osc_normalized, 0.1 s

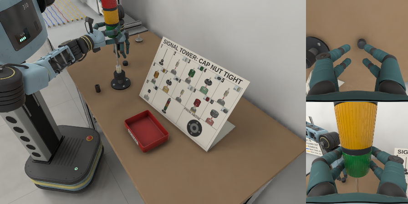R 437 110 297, 48 88 0, 88 -48 0, 49, tips 18 -32 131, 19 33 131, -19 33 131, -19 -32 131. L 416 273 81, 7 -5 -100, 9 99 -4, 28, tips 19 22 131, 19 -22 131, -19 -22 131, -19 21 131. Base. Camera 724 -710 691, -10 71 -70, 99 14 0

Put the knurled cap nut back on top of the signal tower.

[0.000, 0.000, 0.000, 0.000, 0.000, 0.000, 0.39, 0.000, 0.000, 0.000, 0.000, 0.000, 0.000, 0.000, 0.000, 0.000, 0.000, 0.000, 0.000, 0.000, 0.020, -0.004, 0.009, 0.020, 0.023, 0.49, 0.000, 0.000, 0.000, 0.000, 0.000, 0.000, 0.000, 0.000, 0.000, 0.000, 0.000, 0.000, 0.000, 0.000, 0.000]
